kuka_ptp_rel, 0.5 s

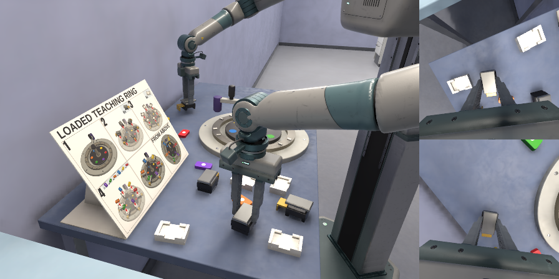R joints 54 55 -81 77 -106 65 3, 589 -482 60, 0 -1 -100, -35 94 -1, 38. L joints 52 49 -83 97 -118 72 -80, 542 319 61, 0 1 -100, 76 -65 0, 38. Torso joints 931. Base. Camera 730 850 546, -16 -87 -46, -98 17 1

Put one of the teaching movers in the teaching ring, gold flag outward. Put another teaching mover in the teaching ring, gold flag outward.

R: PTP_REL {A1 -16.93, A2 0.13, A3 19.63, A4 24.00, A5 -13.51, A6 14.00, A7 58.87}
R: GRIP(29.0)
L: PTP_REL {A1 2.25, A2 -5.77, A3 -5.56, A4 14.68, A5 -4.41, A6 6.53, A7 -8.38}
L: GRIP(29.0)
